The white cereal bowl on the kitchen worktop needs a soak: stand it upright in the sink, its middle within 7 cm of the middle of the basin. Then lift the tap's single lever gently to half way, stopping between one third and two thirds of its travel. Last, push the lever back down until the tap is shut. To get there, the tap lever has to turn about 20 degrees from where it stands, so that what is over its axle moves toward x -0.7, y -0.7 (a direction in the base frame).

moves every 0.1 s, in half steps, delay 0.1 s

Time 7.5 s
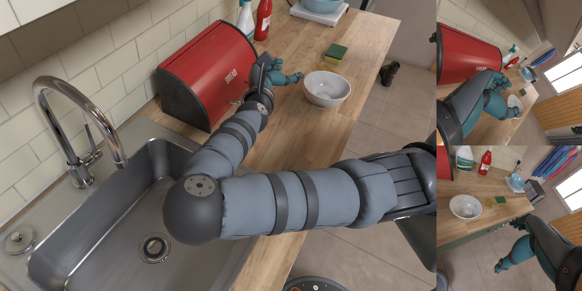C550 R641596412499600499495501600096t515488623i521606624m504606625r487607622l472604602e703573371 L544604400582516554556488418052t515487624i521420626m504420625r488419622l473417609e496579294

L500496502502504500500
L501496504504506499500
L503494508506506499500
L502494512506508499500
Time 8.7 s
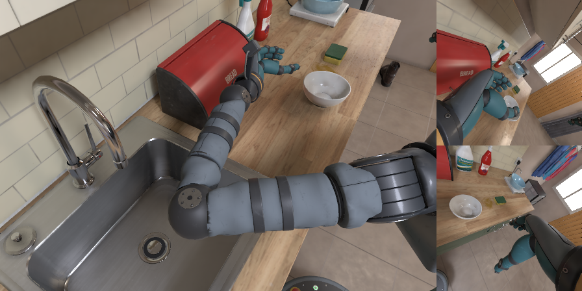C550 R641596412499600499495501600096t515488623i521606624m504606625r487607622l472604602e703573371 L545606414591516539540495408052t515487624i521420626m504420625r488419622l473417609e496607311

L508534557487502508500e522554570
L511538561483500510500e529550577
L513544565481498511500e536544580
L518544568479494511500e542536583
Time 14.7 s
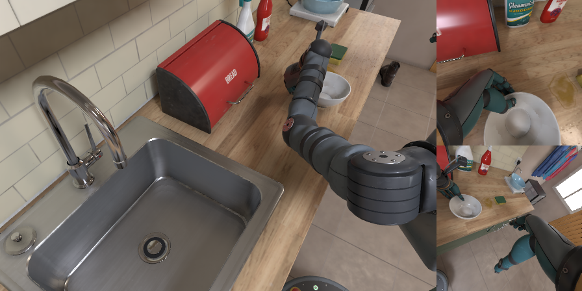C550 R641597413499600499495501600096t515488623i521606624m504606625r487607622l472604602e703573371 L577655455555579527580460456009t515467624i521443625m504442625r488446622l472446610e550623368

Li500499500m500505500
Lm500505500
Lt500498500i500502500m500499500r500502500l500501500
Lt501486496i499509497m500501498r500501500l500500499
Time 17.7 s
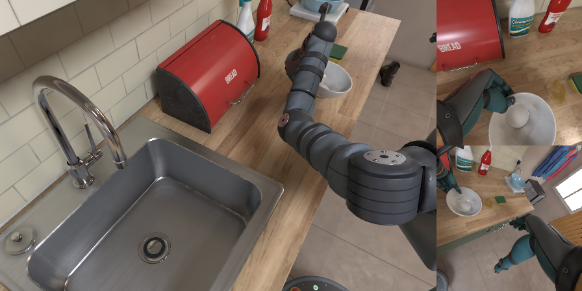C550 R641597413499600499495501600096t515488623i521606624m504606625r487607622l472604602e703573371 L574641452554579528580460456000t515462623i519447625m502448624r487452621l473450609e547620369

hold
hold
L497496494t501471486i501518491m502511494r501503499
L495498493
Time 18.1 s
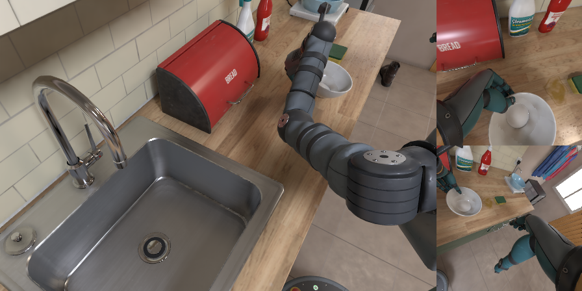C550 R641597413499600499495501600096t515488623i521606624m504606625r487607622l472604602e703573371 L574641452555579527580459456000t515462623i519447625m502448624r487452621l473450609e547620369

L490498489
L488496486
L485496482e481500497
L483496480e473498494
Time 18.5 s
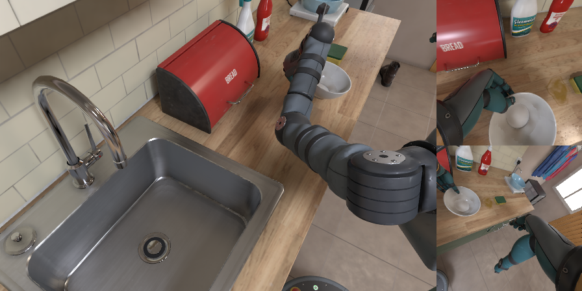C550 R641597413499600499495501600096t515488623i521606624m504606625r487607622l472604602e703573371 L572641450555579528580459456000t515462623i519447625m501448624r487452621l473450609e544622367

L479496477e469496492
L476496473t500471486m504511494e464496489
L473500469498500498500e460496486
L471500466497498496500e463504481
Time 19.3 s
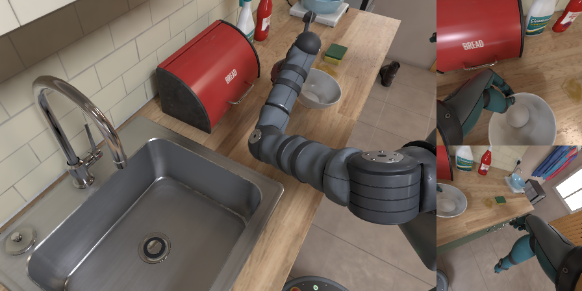C550 R641597413499600499495501600096t515488623i521606624m504606625r487607622l472604602e703573371 L560641437555579528580458457000t515462623i517448624m506447624r487452622l473450609e528625358

L453496452499498496500i502518492m499512493
L451498450497498496500
L450498446t500472487i501517493
L450496446500498498500i499514494m499513493r501505498
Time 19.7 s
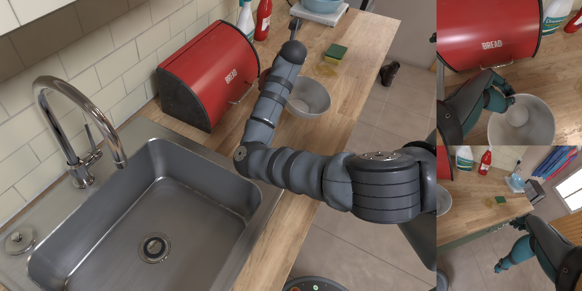C550 R641597413499600499495501600096t515488623i521606624m504606625r487607622l472604602e703573371 L550641426556578528580457459000t515462623i522448625m506447624r487451622l473450609e520627348

L450496444499496496500t500471486i498512494
L450496444
L450498444498498498500t501471486i497510495m496513492r501506497e462496445
L452500444498498498500i498512495e461492441
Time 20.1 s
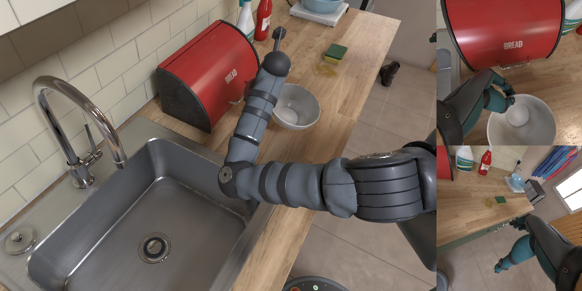C550 R641597413499600499495501600096t515488623i521606624m504606625r487607622l472604602e703573371 L539641415556577530581456461000t514462623i521449624m509448624r487451622l473450609e511628336

L452500444497496496500
L452496444499496496500
L452496444500496498500
L452498444500496498500t502471486i500513494m496514492
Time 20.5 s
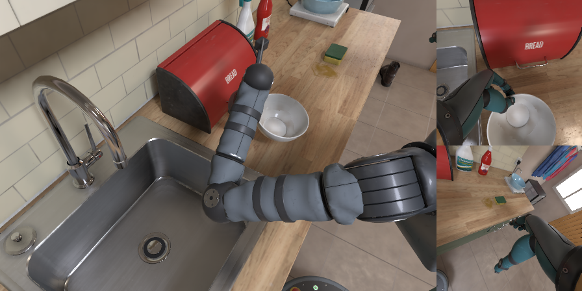C550 R641596412499600499495501600096t515488623i521606624m504606625r487607622l472604602e703573371 L528641403556577531582455463000t514462623i520449625m509448624r487451622l473450609e504625321

L452500444497496496500
L452500444497494496500
L452500444500494498500t503471486i498510495r502506497
L452500444500494498500
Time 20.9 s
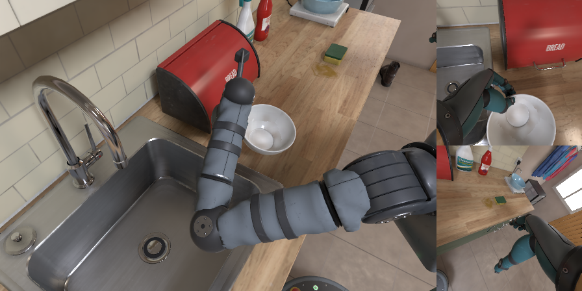C550 R641596412499600499495501600096t515488623i521606624m504606625r487607622l472604602e703573371 L517641391556576533582454467000t514462623i523449625m507448624r487451622l473450609e501621305

L454502446499492496500
L454504446499492496500
L454504446498492498500
L454502444498492498500
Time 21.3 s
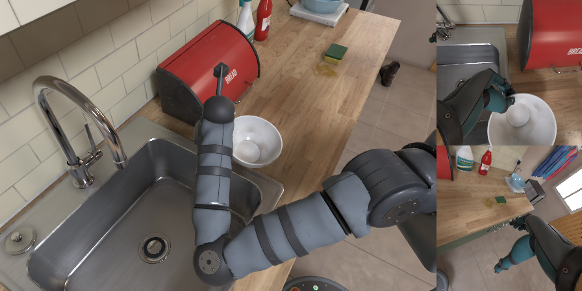C550 R641596412499600499495501600096t515488623i521606624m504606625r487607622l472604602e703573371 L507642380555575536583452472000t515462623i522448625m507447624r488451622l473450609e505624294

L456502444500490498500
L460504445499490496500
L462504447499492496500t504471486i498512495m498515491
L465506450500492498500
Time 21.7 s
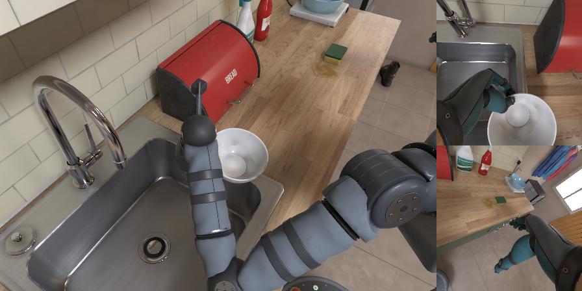C550 R641596412499600499495501600096t515488623i521606624m504606625r487607622l472604602e703573371 L497643368554574540584451477000t515462623i522448625m506447624r488451622l473450609e511629287

L469510454498492498500
L474512457498492498500i499514494m501512493
L475514463500492498500m501511494
L477514467500492498500m500513492
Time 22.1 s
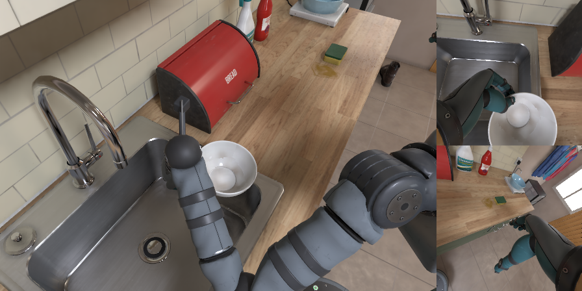C550 R641596412499600499495501600096t515488623i521606624m504606625r487607622l472604602e703573371 L490646359552574543585450483000t515462623i521448625m507447624r488452621l473450609e515632282

L482514470500492498500i499512495m498515491
L484512472500494498500m501511494
L486508474500494498500m503508496
L489506477500494498500m502509495
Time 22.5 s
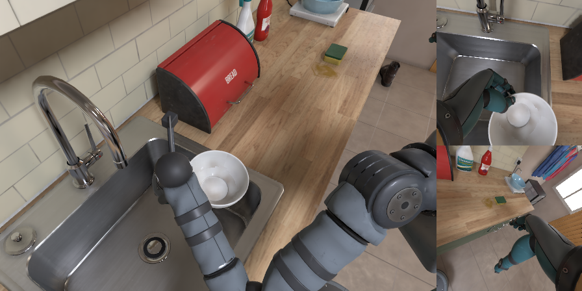C550 R641596412499600499495501600096t515488623i521606624m504606625r487607622l472604602e703573371 L486650353550574545585450487000t515462623i522448625m502448624r488452621l473450609e518633280

L492504483
L494504487500498498500t503472487m501512494r501506497
L499502490
L501500494500498500500
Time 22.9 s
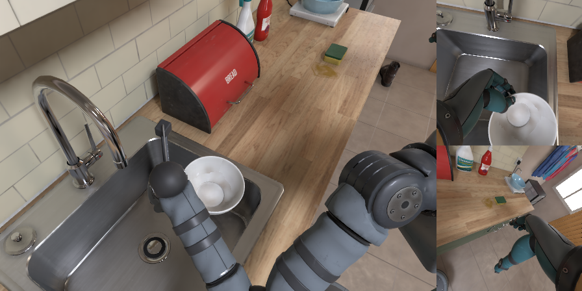C550 R641596412499600499495501600096t515488623i521606624m504606625r487607622l472604602e703573371 L484651350550573546585449489000t516462623i523448625m503448624r487452621l473450609e520634279

L501498496m502510495
hold
hold
Lm502511494
hold
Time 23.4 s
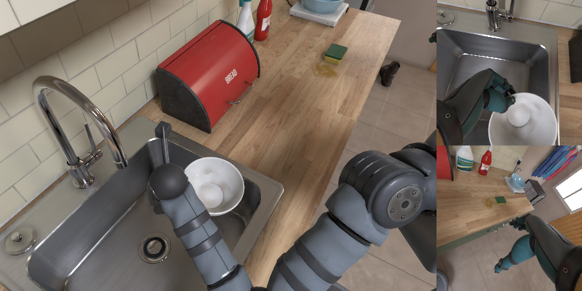C550 R641596412499600499495501600096t515488623i521606624m504606625r487607622l472604602e703573371 L484651350549574547586450490000t516462623i523448625m503447624r487452621l473450609e520634279

L504496499
L506496501m500513493
hold
hold
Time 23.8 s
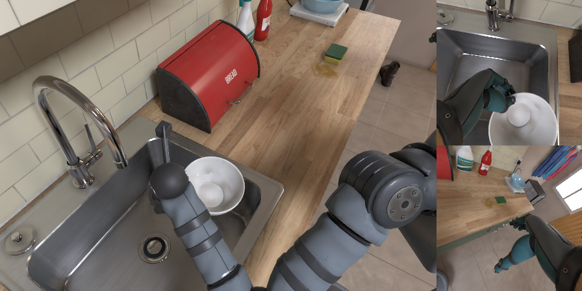C550 R641596412499600499495501600096t515488623i521606624m504606625r487607622l472604602e703573371 L484651350549574546586450490000t516462623i523448625m504447624r487452621l473450609e520634279

L502496498502500498500
hold
L502498498
L502502498
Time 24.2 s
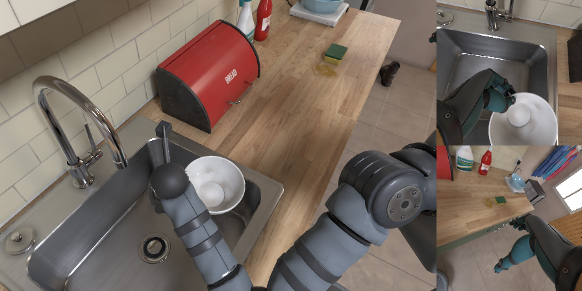C550 R641596412499600499495501600096t515488623i521606624m504606625r487607622l472604602e703573371 L484651350549573547586449489000t516462623i523448625m504447624r487452621l473450609e520634279

L502506498
L501510496500498498500
L503516493500496498500
L501522492500494498500
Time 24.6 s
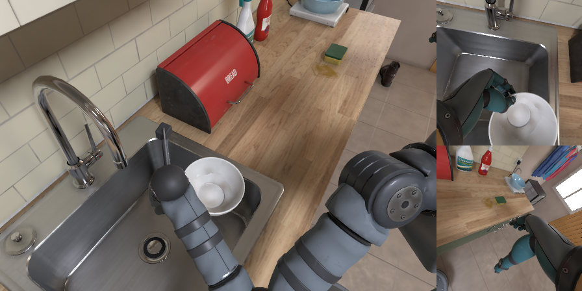C550 R641596412499600499495501600096t515488623i521606624m504606625r487607622l472604602e703573371 L484653350549573547585449490000t516462623i523448625m504447624r487452621l473450609e522635278

L499526490500494498500
L498530488500494498500
L498536486498492498500
L494540485498492498500
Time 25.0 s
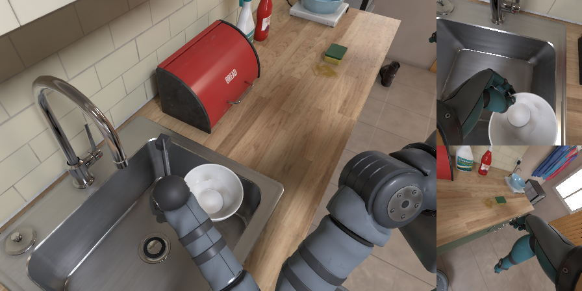C550 R641596412499600499495501600096t515488623i521606624m504606625r487607622l472604602e703573371 L484660348547573549586448494000t516462623i523448625m504447624r487452621l473450609e526637277

L492542483500492498500
L490542483500490498500
L487540482500490498500
L487538480500490498500
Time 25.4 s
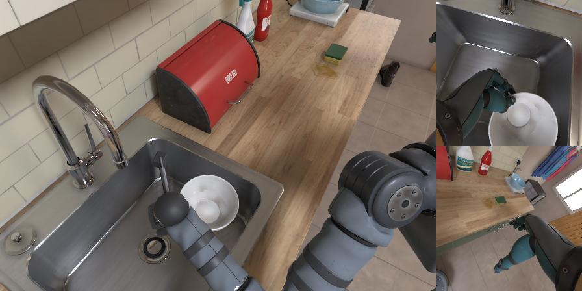C550 R641596412499600499495501600096t515488623i521606624m504606625r487607622l472604602e703573371 L481670345544573552585448501000t516462623i523448625m504447624r487452621l473450609e530640277

L485536480500490498500
L483534480499490496500i497513494m501513492r502507496
L477532479499492496500
L471530478500490498500
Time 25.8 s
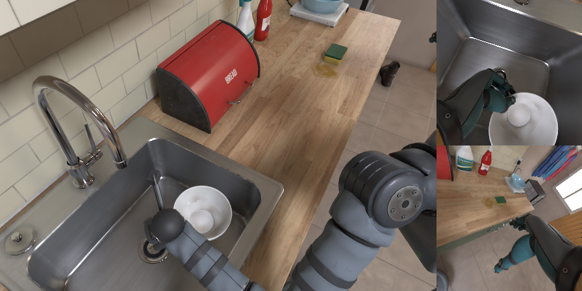C550 R641596412499600499495501600096t515488623i521606624m504606625r487607622l472604602e703573371 L477678341542573555584446507000t516462623i521448625m506448624r488452621l473450609e531641277

L466528474498490498500i499514494m498516490r500504497
L464526473497490496500
L464526473499490496500
L462526475500492498500m500514492
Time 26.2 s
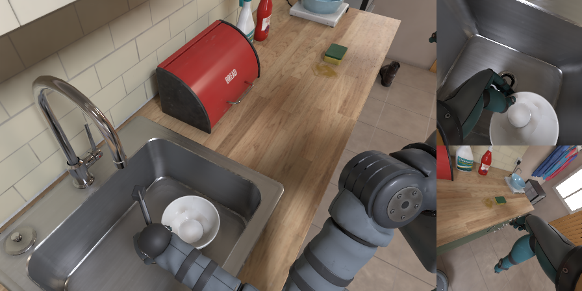C550 R641596412499600499495501600096t515488623i521606624m504606625r487607622l472604602e703573371 L469685336539572557582445514000t516462623i520448625m505448623r488453620l473450609e529641279

L461524479500494498500
L463522481500494498500
L465518483500494498500
L470514486
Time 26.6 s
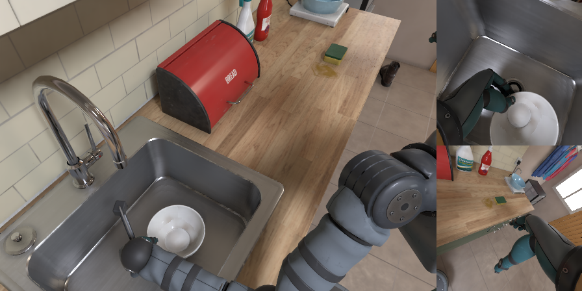C550 R640596412499600499495501600096t515488623i521606624m504606625r487607622l472604602e703573371 L460691332538572558581444518000t516462623i520447625m504448623r488453620l473450609e524639283

L472512488500496500500
L476510489
L480506491500498500500i500515493m501513492r501503499
L485504492
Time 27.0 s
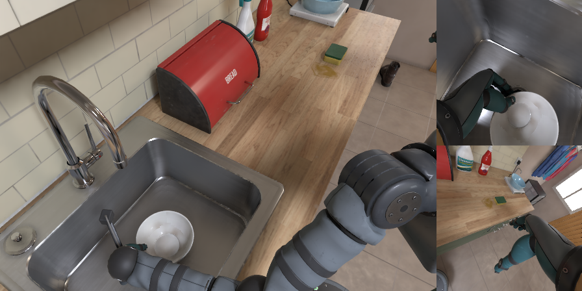C550 R641596412499600499495501600096t515488623i521606624m504606625r487607622l472604602e703573371 L454694330536572559580444520000t516462623i520447625m504448623r488453620l473450609e519638286

L489502493500498498500
L493500497i499514494m502511494
L498498498
Lt502472487m503509495
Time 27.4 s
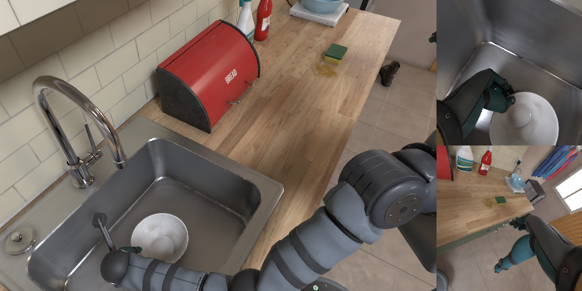C550 R640596412499600499495501600096t515488623i521606624m504606625r487607622l472604602e703573371 L451695329536572559580443520000t516462623i521448625m501448623r488453620l473450609e518637287

L502498498
hold
Lt502473487m503511494
hold
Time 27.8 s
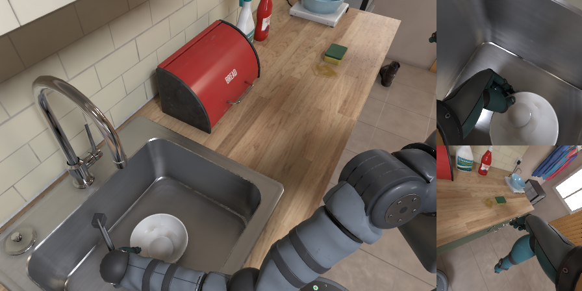C550 R641596412499600499495501600096t515488623i521606624m504606625r487607622l472604602e703573371 L451696329536572559580443521000t516462623i521447625m502448623r488452621l473450609e517637287

L502500500
L502502498
L504502497
L504502497502500500500
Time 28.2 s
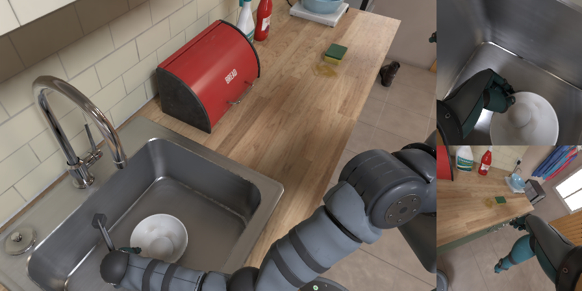C550 R641596412499600499495501600096t515488623i521606624m504606625r487607622l472604602e703573371 L451696329536572559580443521000t516462623i521447625m501448623r488452621l473450609e517637288

L504502497
L502502498
L500502500
L500502500
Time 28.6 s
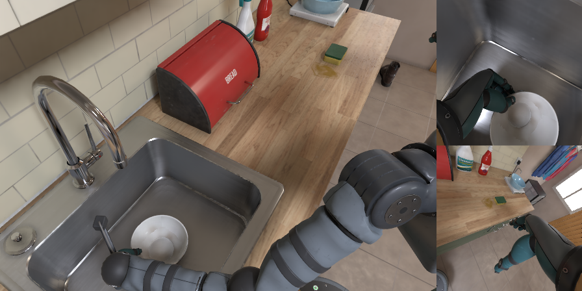C550 R641596412499600499495501600096t515488623i521606624m504606625r487607622l472604602e703573371 L451698329536572559580443520000t516462623i521447625m501448623r488453621l473450609e517637288

L502502498
L504502497
L504502497t501473487m503511493r500502499
L504504497
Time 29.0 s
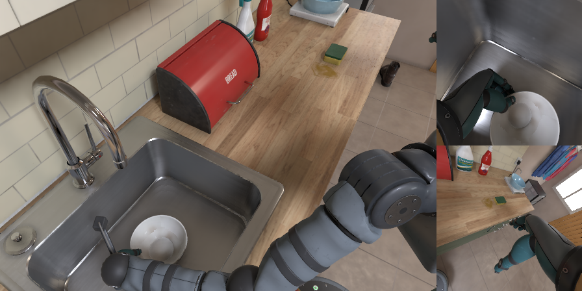C550 R641596412499600499495501600096t515488623i521606624m504606625r487607622l472604602e703573371 L451698329536572559580443520000t516462623i521447625m502449623r488453620l473450609e517637289

L502496498
hold
hold
hold
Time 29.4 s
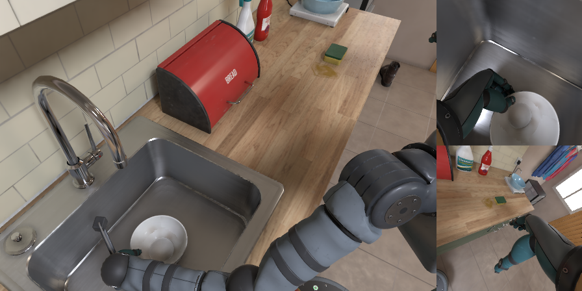C550 R640596412499600499495501600096t515488623i521606624m504606625r487607622l472604602e703573371 L451698329536572559580443520000t516462623i521447625m502449623r488453620l473450609e517637289

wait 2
L504498499500500502500t500483493i499509496m503508496r500501500
Lt500497499i500502499m501501499r500501500
Lt500501500i500499500m499499500r500499500l500499500
Lt500501500i500499500m499499500r500498500l500498500
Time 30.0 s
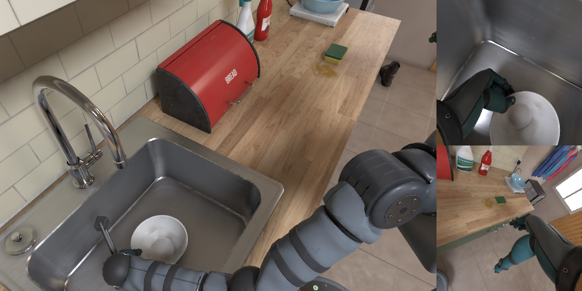C550 R641596412499600499495501600096t515488623i521606624m504606625r487607622l472604602e703573371 L451698329535572559580444520001t516463623i521447625m502448623r487453621l473450609e518637288

Lt500501500i500498500m499498500r500497500l500497500
Lt500502500i500498500m499498500r500497500l500497500
Lt499508500i500490500m499491500r500493500l500492500
Lt499513501i500485500m500488501r498482501l500482500
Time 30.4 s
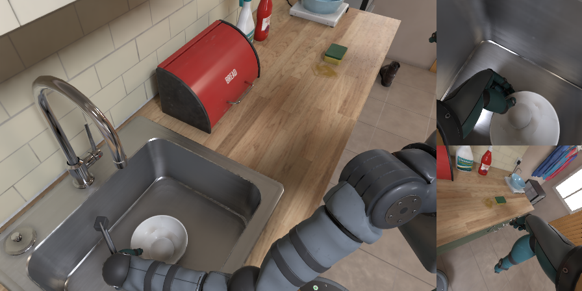C550 R641596412499600499495501600096t515488623i521606624m504606625r487607622l472604602e703573371 L451698329536572559580444520009t516467624i521442625m501444623r487449620l473445609e518637288

Lt500512501i500486500m502486502r500480501l499485501
Lm502490502r499486501l500490500
Lt500503500m502494501r501493500l500493500
Lm502497500r501497500
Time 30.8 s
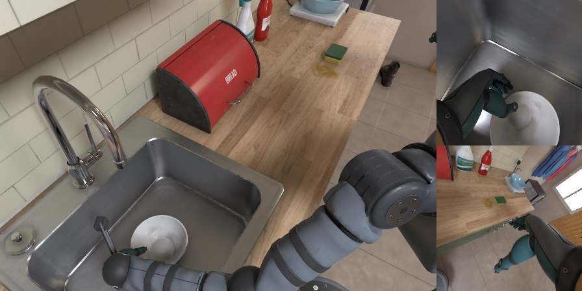C550 R641596412499600499495501600096t515488623i521606624m504606625r487607622l472604602e703573371 L451698329536572559580444520034t515478624i521428625m503429625r487429622l472428609e518637288

hold
hold
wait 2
L502496498
L500492498
